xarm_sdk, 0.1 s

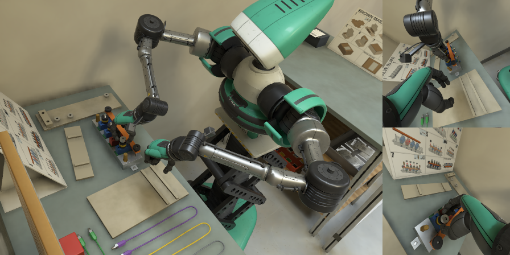R 488 -109 950, 1 1 -100, 53 -85 0, 26, tips 12 27 123, 24 67 125, 7 69 125, -10 40 58, -22 40 52. L 446 93 1012, 1 -1 -100, -28 96 -1, 34, tips 15 -23 124, 23 -71 125, 6 -71 125, -10 -40 66, -21 -39 60. Base. Camera 800 638 1801, -46 -57 -68, -85 49 16
right.set_servo_cartesian([488.0, -109.3, 950.3, -179.8, -0.7, 32.2])
right.set_gripper_position(233)
right.move_thumb(11.7, 26.8, 123.5)
right.move_index(23.9, 66.7, 124.7)
right.move_middle(7.1, 69.4, 125.4)
right.move_ring(-9.9, 40.0, 58.4)
right.move_little(-22.0, 40.3, 52.1)
left.set_servo_cartesian([445.8, 92.7, 1012.2, -179.2, 0.6, -163.7])
left.set_gripper_position(297)
left.move_thumb(15.0, -22.7, 124.1)
left.move_index(23.4, -71.2, 125.2)
left.move_middle(6.2, -71.1, 125.2)
left.move_ring(-9.9, -40.2, 66.1)
left.move_little(-21.0, -39.1, 59.8)
base.move(0.0, 0.0, 0.0)

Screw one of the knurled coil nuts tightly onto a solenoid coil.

right.set_servo_cartesian([487.9, -109.3, 950.3, -179.8, -0.7, 54.3])
right.set_gripper_position(239)
right.move_thumb(13.5, 26.1, 123.9)
right.move_index(24.2, 67.7, 125.7)
right.move_middle(6.6, 68.8, 125.4)
right.move_ring(-9.9, 40.2, 62.6)
right.move_little(-20.9, 39.3, 56.0)
left.set_servo_cartesian([445.5, 92.3, 1012.4, -179.2, 0.6, -163.7])
left.move_thumb(15.1, -22.4, 124.1)
left.move_index(23.4, -70.8, 125.1)
left.move_ring(-10.0, -40.2, 65.9)
left.move_little(-21.6, -39.1, 59.2)
base.move(0.1, 0.0, 0.0)
